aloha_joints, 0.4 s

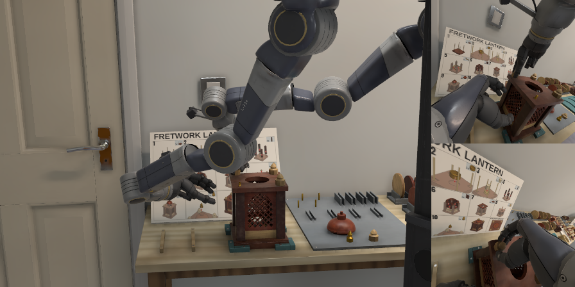R joints -37 58 -18 28 -18 -100 113, 541 52 189, 0 0 -100, 36 -93 0, 19, tips 13 29 124, 23 64 125, 5 62 125, -10 42 56, -22 42 51. L joints 22 38 8 24 65 -93 -60, 501 166 144, -35 -80 -49, -84 51 -22, 51, tips 15 -14 125, 24 -80 126, 6 -80 126, -10 -40 66, -21 -39 59. Torso joints 771. Base. Camera -661 887 581, 82 -53 -21, -54 -84 -3
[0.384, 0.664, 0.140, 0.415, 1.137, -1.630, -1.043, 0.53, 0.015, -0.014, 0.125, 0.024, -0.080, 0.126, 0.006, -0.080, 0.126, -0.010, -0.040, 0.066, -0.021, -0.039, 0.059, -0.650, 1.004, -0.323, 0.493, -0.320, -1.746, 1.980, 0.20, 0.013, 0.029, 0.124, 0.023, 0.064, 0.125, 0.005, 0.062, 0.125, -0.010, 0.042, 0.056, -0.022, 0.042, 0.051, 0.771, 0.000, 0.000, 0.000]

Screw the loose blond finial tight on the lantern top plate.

[0.383, 0.660, 0.140, 0.426, 1.138, -1.633, -1.037, 0.54, 0.015, -0.014, 0.125, 0.024, -0.080, 0.126, 0.006, -0.080, 0.126, -0.010, -0.040, 0.066, -0.021, -0.039, 0.059, -0.480, 0.750, -0.496, 0.981, -0.314, -1.609, 1.467, 0.33, 0.014, 0.022, 0.124, 0.023, 0.070, 0.125, 0.005, 0.071, 0.125, -0.010, 0.041, 0.058, -0.022, 0.041, 0.053, 0.770, 0.000, 0.000, 0.000]
